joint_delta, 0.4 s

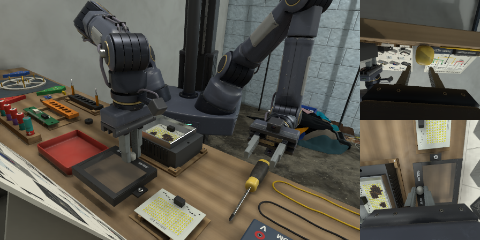R joints -14 67 37 50 -50 86 -24, 579 48 856, -1 -1 -100, 94 -33 0, 19. L joints 23 32 -21 128 123 75 5, 493 323 866, 96 -26 -11, 26 96 1, 46. Torso joints 405. Base. Camera 978 285 1163, -86 -27 -43, -32 94 5

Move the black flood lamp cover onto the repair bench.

R515516507520482474512481 B500500500
